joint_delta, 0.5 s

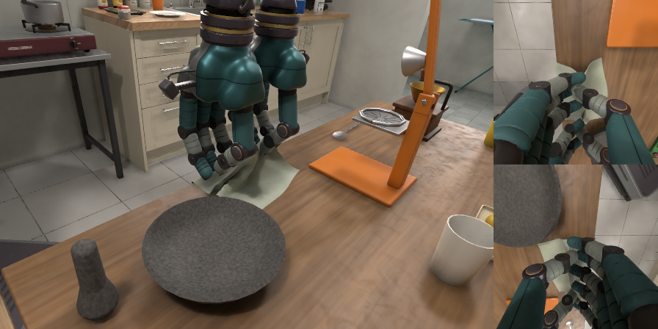R joints 1 68 21 65 -42 62 -103, 832 -20 76, -3 5 -100, -72 69 6, 0, tips 0 -9 230, 37 -6 229, 0 13 237, -37 -7 229. L joints -15 80 -31 36 11 69 139, 926 83 73, -1 1 -100, 70 -71 -2, 0, tips 0 12 230, 37 9 228, 0 -15 236, -37 4 229. Torso joints 80. Camera 863 -561 399, 4 86 -52, 100 -1 7

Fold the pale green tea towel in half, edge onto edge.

R500499500502500499501500t500520488i500501500m500482491r500501500 L499498500505500498499500t500478488i500501500m500521491r500501500
